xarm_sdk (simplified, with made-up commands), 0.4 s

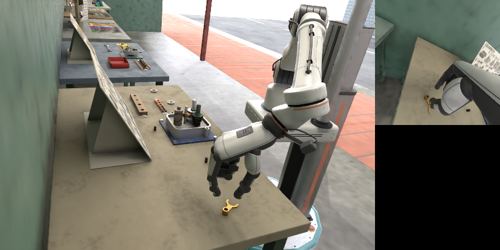R 489 588 71, 0 0 -100, 97 -22 0, 17, tips 21 39 176, 22 93 178, 9 62 105, -14 57 94, -30 55 85. Base. Camera 723 1123 534, -18 -87 -45, -98 16 9
arm.set_servo_cartesian([489.2, 588.0, 71.2, 179.8, 0.0, 77.2])
arm.set_gripper_position(104)
arm.move_thumb(21.2, 39.4, 176.4)
arm.move_index(21.8, 93.2, 178.4)
arm.move_middle(8.9, 61.6, 105.4)
arm.move_ring(-14.2, 57.1, 93.9)
arm.move_little(-30.0, 55.1, 84.8)
base.move(0.0, 0.0, 0.0)

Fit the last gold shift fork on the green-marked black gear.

arm.set_servo_cartesian([490.5, 596.6, 45.6, 179.7, -0.8, 77.4])
arm.set_gripper_position(103)
arm.move_thumb(21.1, 39.9, 176.1)
arm.move_index(21.5, 93.0, 178.4)
arm.move_middle(9.1, 61.7, 105.8)
arm.move_ring(-14.8, 57.2, 93.6)
arm.move_little(-30.3, 55.1, 84.9)
